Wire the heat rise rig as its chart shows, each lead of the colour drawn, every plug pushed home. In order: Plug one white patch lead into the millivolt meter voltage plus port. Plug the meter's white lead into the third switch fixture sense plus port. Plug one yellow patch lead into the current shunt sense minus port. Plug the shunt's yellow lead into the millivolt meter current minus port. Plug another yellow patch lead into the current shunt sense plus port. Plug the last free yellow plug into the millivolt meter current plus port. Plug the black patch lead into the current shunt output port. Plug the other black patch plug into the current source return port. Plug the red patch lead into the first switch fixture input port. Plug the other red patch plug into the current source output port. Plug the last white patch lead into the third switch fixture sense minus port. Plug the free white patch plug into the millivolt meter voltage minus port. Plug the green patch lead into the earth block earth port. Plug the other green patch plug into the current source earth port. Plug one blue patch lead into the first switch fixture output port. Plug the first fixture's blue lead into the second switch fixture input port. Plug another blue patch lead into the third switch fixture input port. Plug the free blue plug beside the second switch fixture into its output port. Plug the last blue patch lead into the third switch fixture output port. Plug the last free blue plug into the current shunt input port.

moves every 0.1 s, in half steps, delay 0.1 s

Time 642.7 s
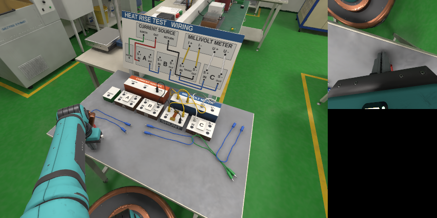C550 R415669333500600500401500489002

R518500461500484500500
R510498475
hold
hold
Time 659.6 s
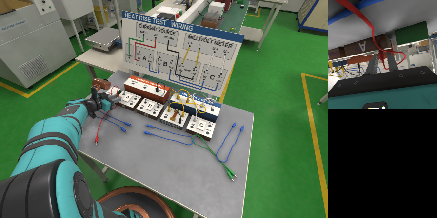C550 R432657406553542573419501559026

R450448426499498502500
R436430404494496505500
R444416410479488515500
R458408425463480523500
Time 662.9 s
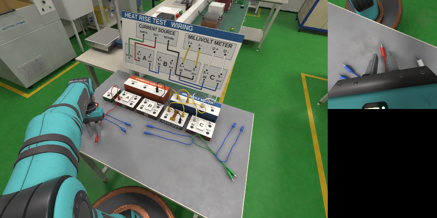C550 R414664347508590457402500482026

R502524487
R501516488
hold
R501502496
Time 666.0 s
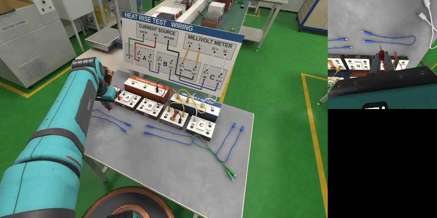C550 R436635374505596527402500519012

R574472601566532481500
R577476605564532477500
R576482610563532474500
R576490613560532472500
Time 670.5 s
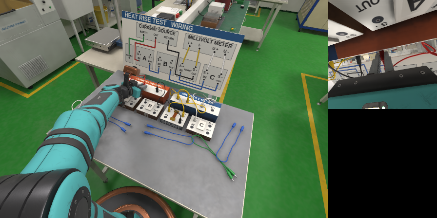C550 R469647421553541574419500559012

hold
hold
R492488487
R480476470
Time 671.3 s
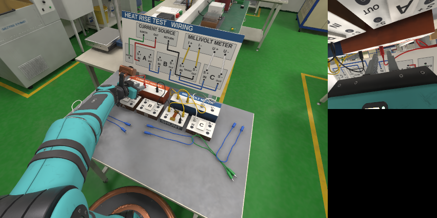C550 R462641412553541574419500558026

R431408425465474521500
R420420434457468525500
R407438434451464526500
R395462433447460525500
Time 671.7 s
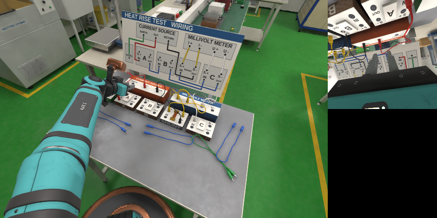C550 R451628399539559570412501548026

R390482434442458525500
R390496434442458522500
R392508438439458520500
R396518439437458516500
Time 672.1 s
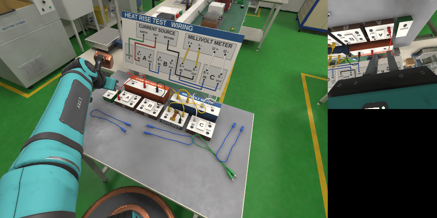C550 R434625389517582554404501527026

R398526440436458513500
R398532440437460508500
R399538441436460506500
R399544441436460500500
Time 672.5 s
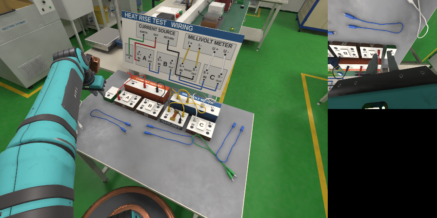C550 R417629380502597525400501505026

R401550442435460497500
R400556440436460493500
R403564439438462490500
R406576439441462486500
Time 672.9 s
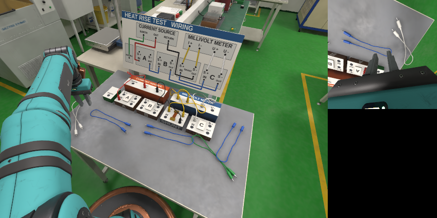C550 R401637370502600491402501482026

R412584443446466485500
R427588451457472488500
R447584464469482492500
R469568478482490494500
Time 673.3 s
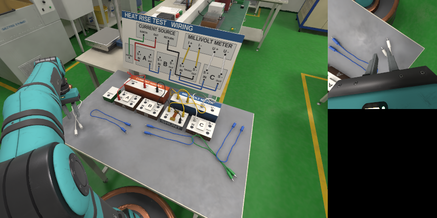C550 R387651362514593466407501464026

R485550487
R495528494
R498516496
hold
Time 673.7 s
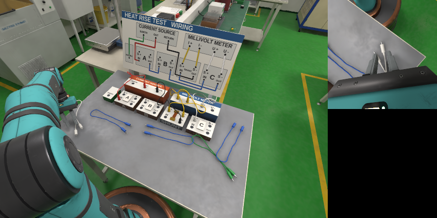C550 R384659360517591461408500461026

hold
R501498498
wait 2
R507518488
R508536479
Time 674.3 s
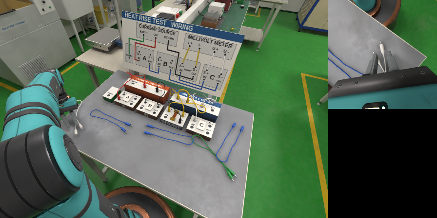C550 R384660360517591461408500461026

R510546473
R508542476
R507530483
R505518489
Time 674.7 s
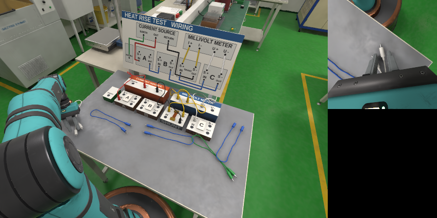C550 R385666357517591461408500461026

R503508492
R501502496500500500500
hold
hold
R502500497500500500475
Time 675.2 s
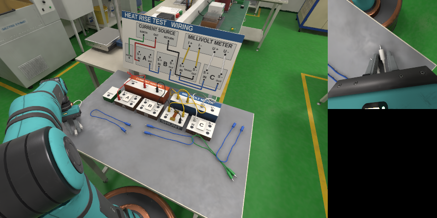C550 R386668356517591461408500461026

hold
R502500497
hold
R510494493
R522486487
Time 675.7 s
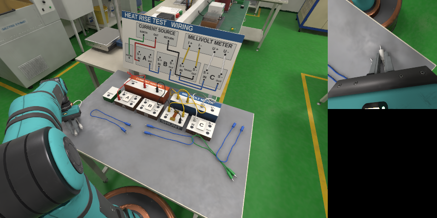C550 R386668356516591461408500461012

R542470473
R563456462500504500500
R575448455
R576450457502506501500
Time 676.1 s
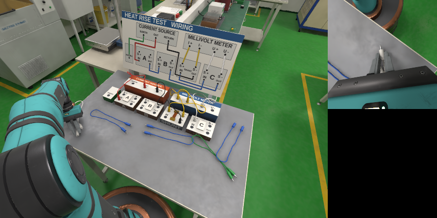C550 R393664351516591461407500462012

R559462466
R537476477
hold
hold
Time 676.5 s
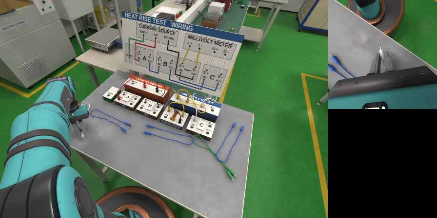C550 R401658346515591461407500464012

hold
R534478478503504500500
R568456458506506502500
R603432437510510503500
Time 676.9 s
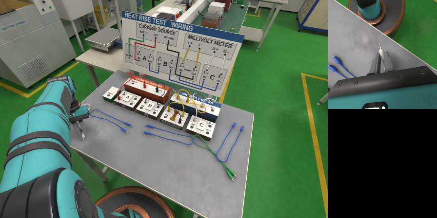C550 R404657345515591461406500465012

R620422427514510505500
R625416423516510505500
R628414420519510504500
R627416422524510505500
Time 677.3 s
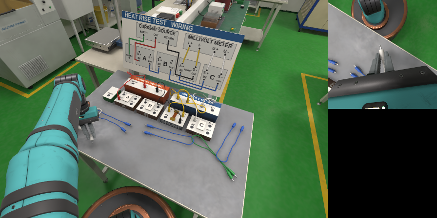C550 R422645334509594468405499470012

R625418423525510506500
R618416427530508507500
R611414430531508505500
R598414438531506505500
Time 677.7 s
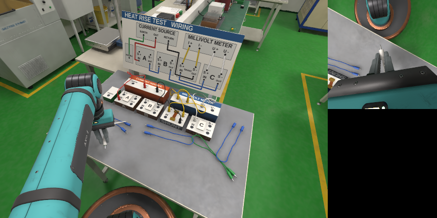C550 R442632322503598481403499476012

R586416447529506504500
R577420455529506504500
R567428462528506503500
R556434467525504503500
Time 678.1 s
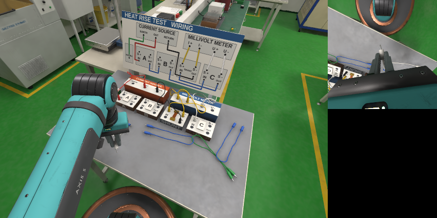C550 R456619313499600498402499479012

R551440471523504502500
R548442471523504502500
R544442473523504502500
R539444477523504502500
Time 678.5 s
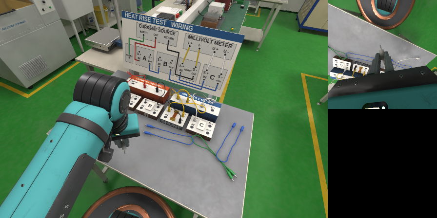C550 R464609308497599512402499481012

R533444482520502503500
R532444484520502503500
R531444485520502503500
R529444484522504504500
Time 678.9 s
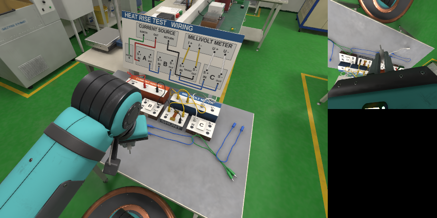C550 R470600304495597524402499482012

R525442486522504504500
R522442487523502502500
R521440488523502502500
R521442488523502502500
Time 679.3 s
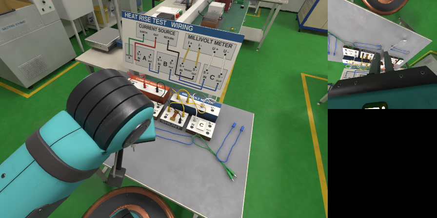C550 R473591302494593536401500484012

R520440490522502504500
R519438491524502505500
R516434492525502506500
R515432493526502504500
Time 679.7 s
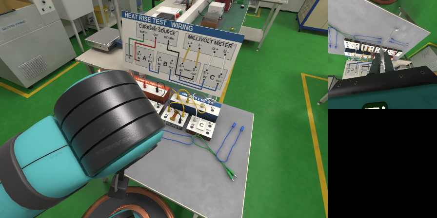C550 R476581300492587549401500485012

R515432493528502503500
R524434490528502503500
R539438487525502503500
R553444485522502504500
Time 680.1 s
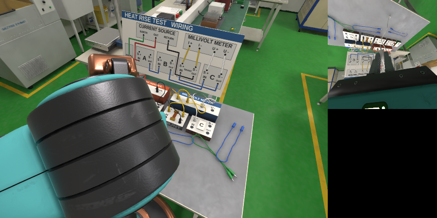C550 R478570299492578562401501486012

R574454480521502505500
R606476471516502505500
R637504461515502503500
R657534458513504502500
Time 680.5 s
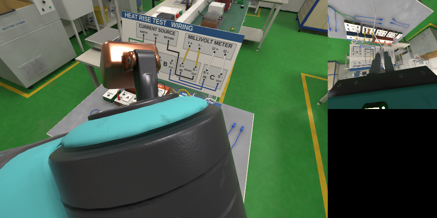C550 R490564296491571570401500487012

R658558464513504502500
R649578480513504502500
R634592506513504502500
R611602544512504501500
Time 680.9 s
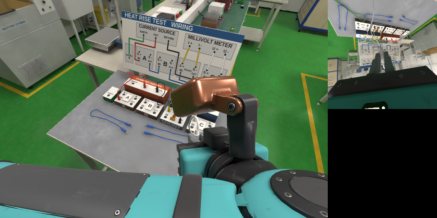C550 R515573291491565575401500489012

R588606579510504500500
R568604607510504500500
R560602621512502501500
R554604626514502501500
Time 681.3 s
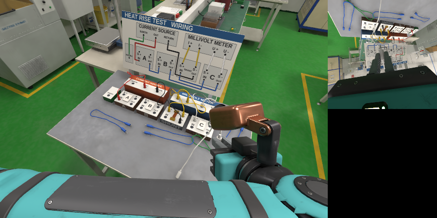C550 R529588301492561579401499490012

R552608629514502501500
R550610628517504500500
R550610625517504500500
R549612623517502500500
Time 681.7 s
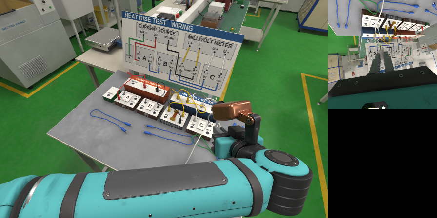C550 R539607324492554584400500491012

R547612619516502502500
R545616617516502502500
R542618615514502501500
R539622610514502501500
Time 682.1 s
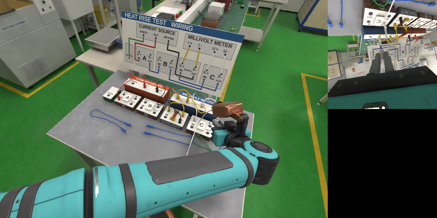C550 R547626344492546588400500492012

R532620598512502501500
R522606575
R512584551
R504556528
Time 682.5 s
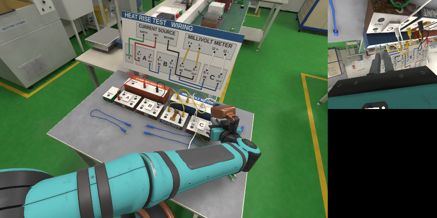C550 R553643358493542591400499492012

R499532512
R498516503
hold
hold
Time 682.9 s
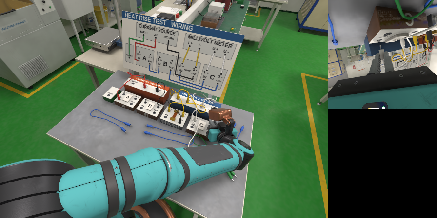C550 R553651361493541591400500492012

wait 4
R496496499
hold
hold
hold
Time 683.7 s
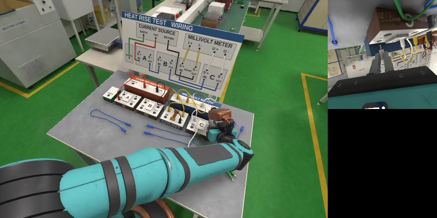C550 R553651361493541591400499492012

R498506496
R498514493
R498518493
R496514495
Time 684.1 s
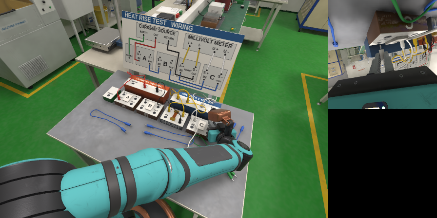C550 R553653361493541591400499492012

R497510498
R496506499
R498506499
R500506500500500500500
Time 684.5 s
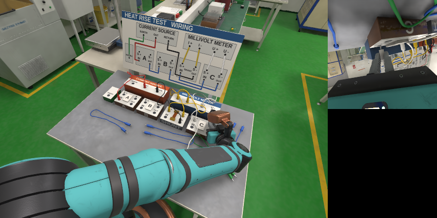C550 R553654361493540591400500493012

R498506499
R497502498
hold
hold
